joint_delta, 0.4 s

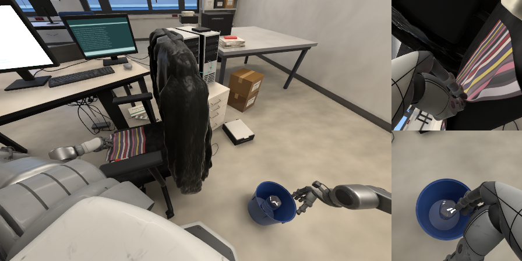R joints 63 62 -100 84 -90 35 -133, 540 -272 477, -44 27 -86, 88 -7 -47, 91, tips 10 -3 134, 25 105 136, 7 105 136, -11 105 132. L joints -28 74 -36 58 43 59 7, 271 798 492, 58 19 -79, -77 44 -46, 0, tips 18 -44 133, 25 -54 136, 7 -54 135, -11 -51 131. Torso joints 476. Camera 121 44 1177, 59 37 -72, 53 -85 0

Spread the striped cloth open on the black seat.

R500500500500500500500501t500500500i500500500m500500500r500500500 L436592545669534283414500t501486495i497512495m499504498r500499500
